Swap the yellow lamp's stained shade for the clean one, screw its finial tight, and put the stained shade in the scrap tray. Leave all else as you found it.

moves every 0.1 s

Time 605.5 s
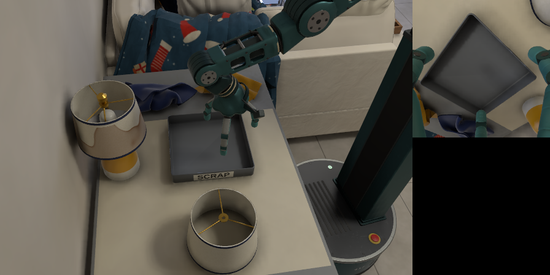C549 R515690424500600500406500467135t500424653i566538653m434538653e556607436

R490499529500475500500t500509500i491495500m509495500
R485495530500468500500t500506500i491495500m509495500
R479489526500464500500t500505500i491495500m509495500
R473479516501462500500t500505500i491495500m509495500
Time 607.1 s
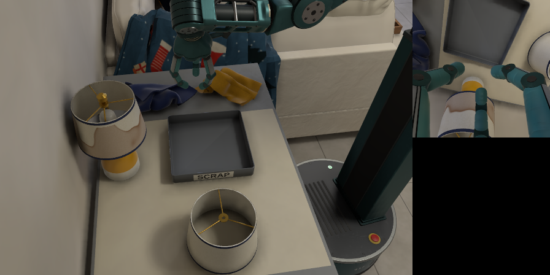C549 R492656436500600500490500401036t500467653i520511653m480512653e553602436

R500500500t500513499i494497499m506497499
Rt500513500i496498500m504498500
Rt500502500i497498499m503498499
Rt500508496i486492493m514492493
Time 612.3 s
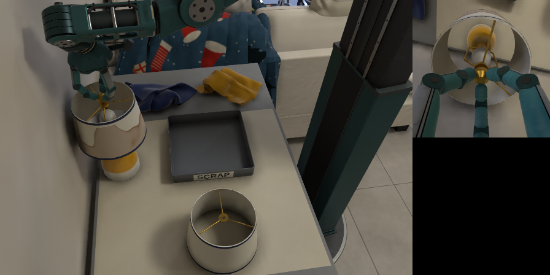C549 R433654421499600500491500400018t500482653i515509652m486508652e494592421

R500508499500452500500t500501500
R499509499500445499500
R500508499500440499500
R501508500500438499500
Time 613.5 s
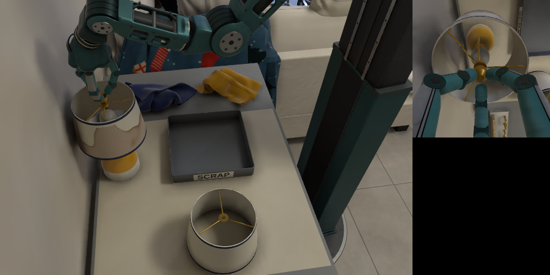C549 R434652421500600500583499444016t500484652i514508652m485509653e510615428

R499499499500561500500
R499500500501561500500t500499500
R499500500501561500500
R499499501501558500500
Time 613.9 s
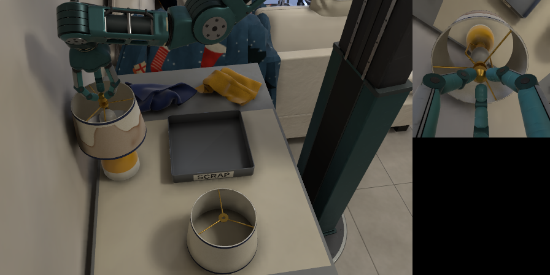C549 R434653421500600500511500401017t500483652i514508653m485509653e501603422

R499500501501550500500
R499505501500530500500
R500509500500505500500
R500507499500478500500
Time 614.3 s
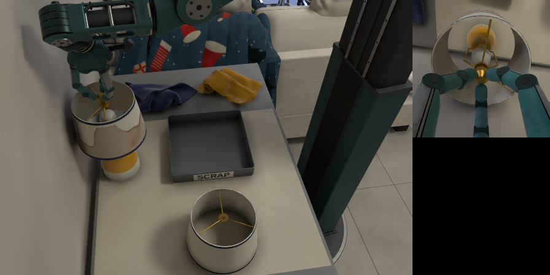C549 R433654421500600500481500402017t500483652i514508652m485509653e493591421

R501506499500460500500
R501506500500448500500m501500499
R500506500500441499500
R500506500500438500500t500501501
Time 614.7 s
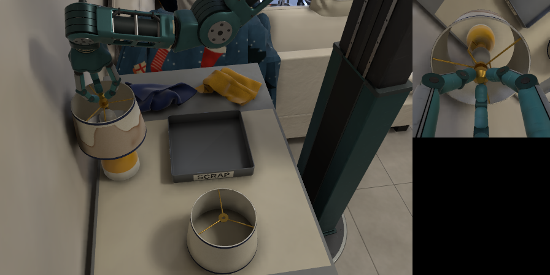C549 R433654421501600500551499414018t500483652i514508652m485509652e503606423

R500506500500437500500
R500505500500438500500
R500506500500438500500
R499502500500455501500m501499500
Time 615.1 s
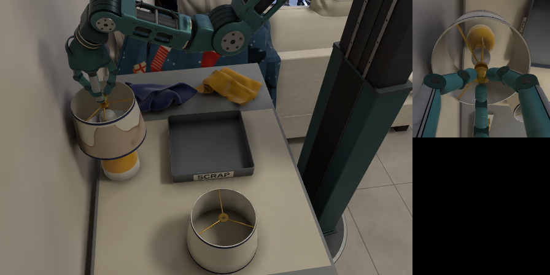C549 R433654421501600500598499481017t500484653i515509653m485509652e511616430

R500497500500478501500
R500496499500511501500m502499500
R500497499500539500500m501500500
R500499499500556500500
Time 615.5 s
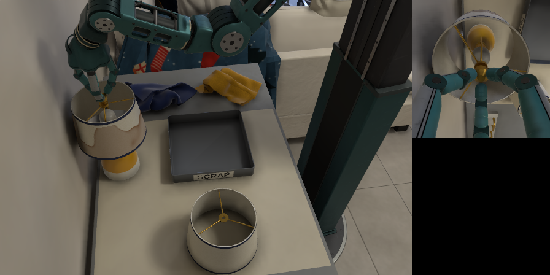C549 R433653421501600500590499457016t500484653i515509653m486508652e511616429

R500499500500560501500
R500499500500561501500
R499499500500561500500t500499499
R499500500501560500500
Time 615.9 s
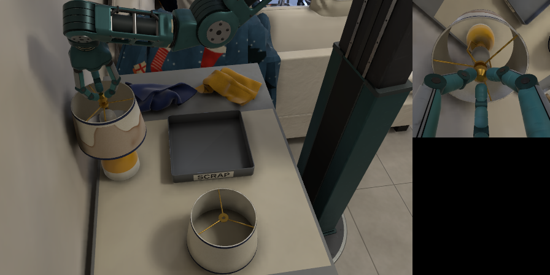C549 R434653421500600499526499403017t500483653i515509653m486508652e503606423

R499500500501557500500m499500500
R500502500501544500500
R500506501500523499500
R501509500500496499500
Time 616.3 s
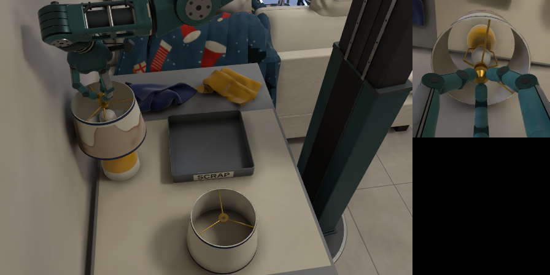C549 R433654421500600500476500403017t500483652i515509653m486508652e493591421

R501506500499471500500
R501506500500454500500t500500501
R500506500500444500500t500501501
R500506500500439500500
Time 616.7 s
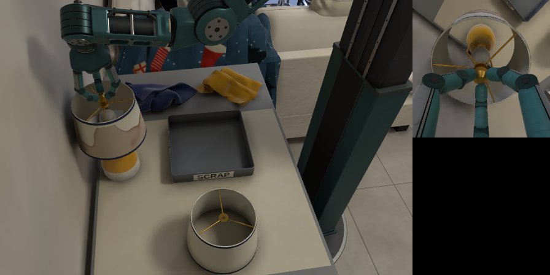C549 R433654421500600500539500408017t500483652i515509653m485508652e501604423

R501506500500437500500
R501506500500438500500
R500506500500438500500i499500499
R500505500500443500500
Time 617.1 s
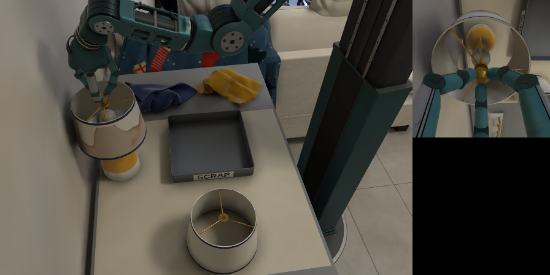C549 R433654421501600500595499469017t500483653i515509652m485509652e511615429

R500500500500463501500
R500496500500485501500
R500496500
hold
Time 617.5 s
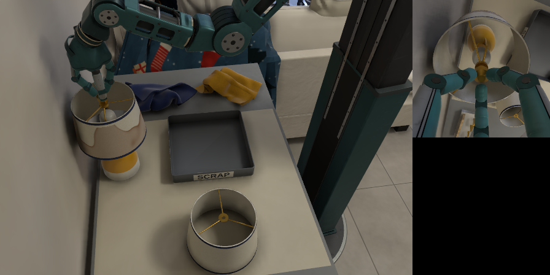C549 R433653421500600500600500491017t500483653i515508652m485509652e512617431

Ri500500501
hold
hold
R500500500500504500500
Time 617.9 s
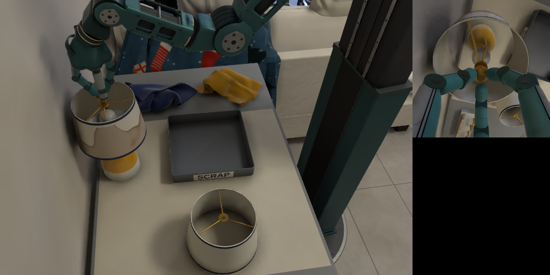C549 R434652422500600500600500491017t500484653i515509653m485509652e512617431

R500500500500524500500
R499500500500546499500
R499500499500558500500
R499499499501560500500
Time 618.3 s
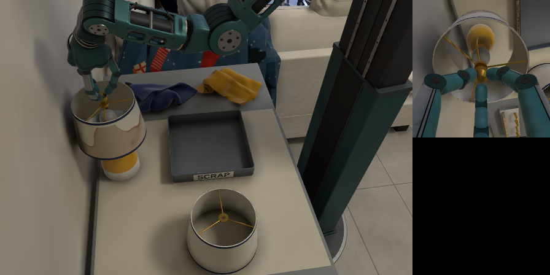C549 R434653421500600499575499433017t500484653i515508653m485509652e509613427

R499500499501561500500
R499499499501561500500
R499499500501560500500
R500499501501556500500
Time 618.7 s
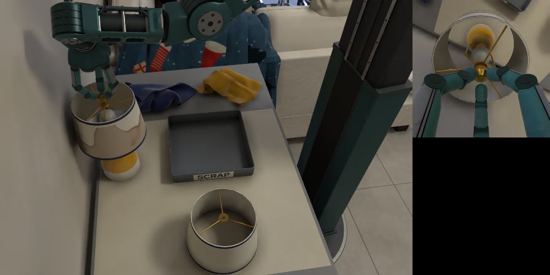C549 R433652421500600500499500400017t500484653i515508653m485509652e498600422

R500504501500538500500
R501509501500514500500
R501509500500484500500
R500506499500461500500t500499500
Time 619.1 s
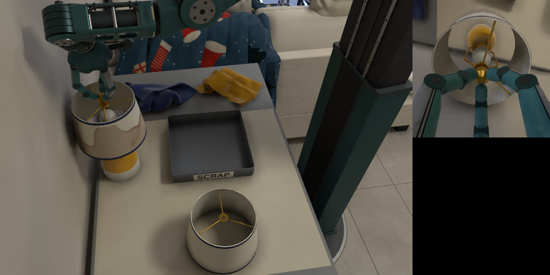C549 R433654421499600500491500400017t500484653i515508652m485509652e494593422

R500506499500447499500
R500506500500441499500
R500506500500438500500
R500506500500437500500
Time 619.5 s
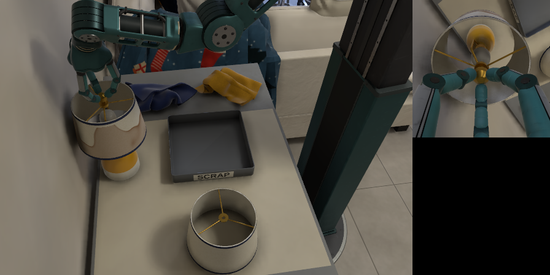C549 R433654421501600500566499425017t500483652i514508652m485509652e505609425

R500506500500437501500
R500506500500437501500
R500502501500452501500
R500498501500476501500
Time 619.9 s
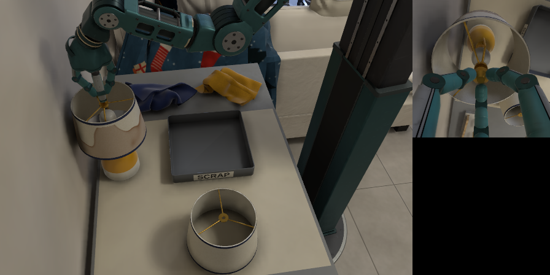C549 R434653422500600500599500489018t500483653i515508653m485509653e512617431

R500496500500508500500
R501497500500537500500m501499500
R500497499500554500500
R500498500500560501500
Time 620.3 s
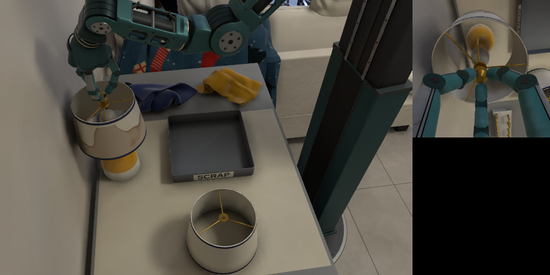C549 R434652421501600499580499440017t500483653i515508653m486508653e510614428

R499499500501561501500
R498500500501561500500
R498499499501561500500
R499499500500560500500
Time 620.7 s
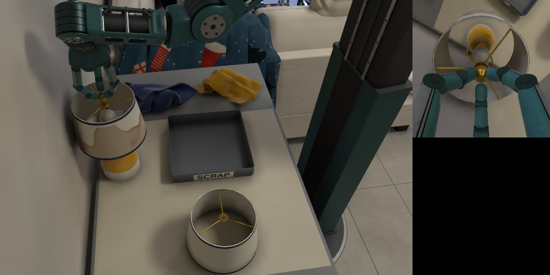C549 R433652421500600500506500400017t500483653i515508653m486508653e500602422

R500502500500546500500
R501507501500524500500
R501509500500495499500
R500507500500469499500m499500500
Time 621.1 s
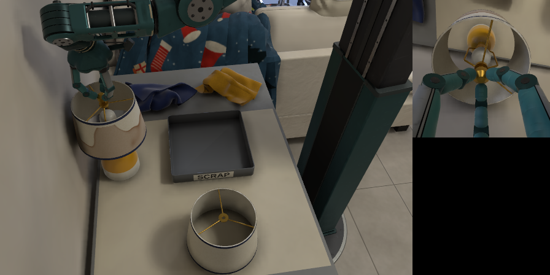C549 R433653421500600500485500401017t500483653i515508653m486508652e494592422

R500506499500451500500
R500506500500443500500
R500506500500439500500t500501500
R500506500501437500500
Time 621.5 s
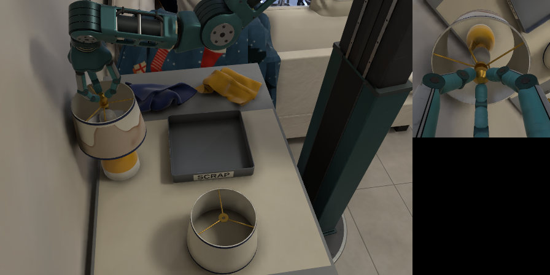C549 R433654421500600499560499420017t500483653i515508653m485508652e504608424

R500506500501437500500
R500505501500437500500
R500504501500445501500
R499499501500466501500
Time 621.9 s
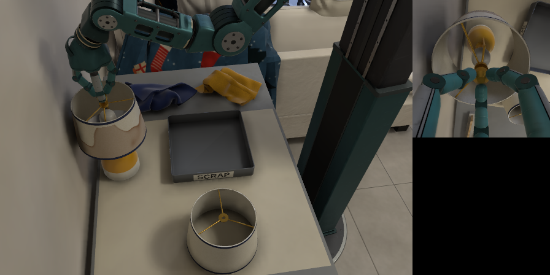C549 R433653421500600500599500486018t500483653i515508653m485509652e512616430

R499496501500494501500
R500496500500526500500t500501499
R501498499500549500500
R500498499500559501500
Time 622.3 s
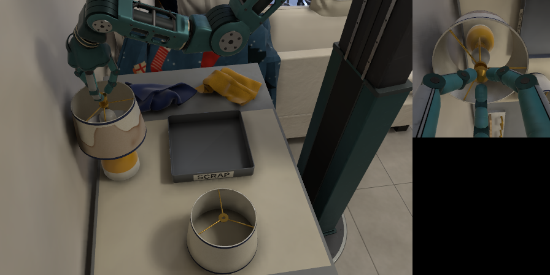C549 R434652422501600500585499447017t500484652i515508653m485509653e510615428

R499499499500561501500
R499499500501561500500t500499501
R499499500501561500500
R498499500501560500500
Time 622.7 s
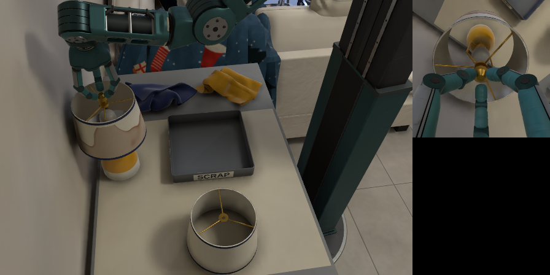C549 R433652421500600500515500401018t500483653i515508653m485509653e501603423

R499499501501553500500
R501499501501533500500
R501500501
hold
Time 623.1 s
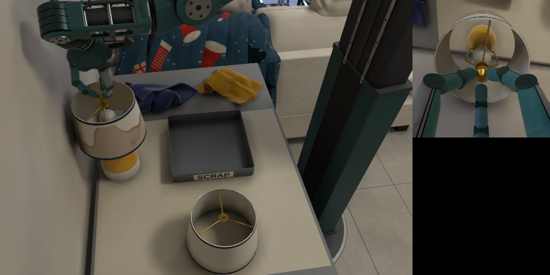C549 R433652422500600501475501403018t500483653i515508653m485509653e493591421

hold
R500505500499500500500
R499509500499496500500
R499508500499479500500
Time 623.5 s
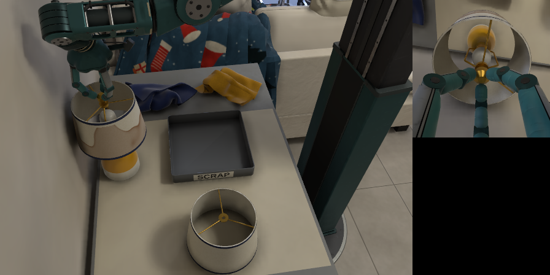C549 R433653422500600500480500402018t500483653i515509653m485509652e493591422

R500505499500460500500
R501505500500447500500
R500505500501441500500t500501499
R500505500501438500500t500502499
